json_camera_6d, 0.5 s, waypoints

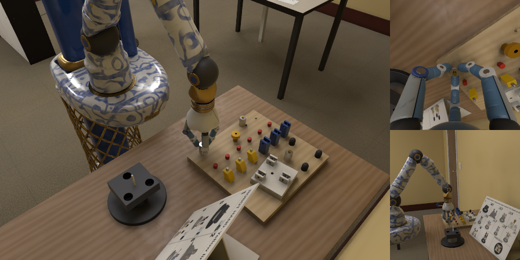R 23 44 859, 2 71 71, 92 26 -28, 17, tips 0 -17 145, 14 8 145, -14 8 145. Base. Camera 704, -2 -71 -71
{"arm": {"position": [0.023, 0.044, 0.859], "rotation": [0.380, -0.660, 0.648, 0.925, 0.258, -0.280], "gripper": 0.017, "thumb": [0.000, -0.017, 0.145], "index": [0.014, 0.008, 0.145], "middle": [-0.014, 0.008, 0.145]}, "base": [0.000, 0.000, 0.000]}

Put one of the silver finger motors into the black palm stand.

{"arm": {"position": [0.023, 0.030, 0.846], "rotation": [0.380, -0.660, 0.648, 0.925, 0.257, -0.281], "gripper": 0.002, "thumb": [0.000, -0.006, 0.139], "index": [0.000, 0.000, 0.137], "middle": [0.001, -0.001, 0.136]}, "base": [0.000, 0.000, 0.000]}
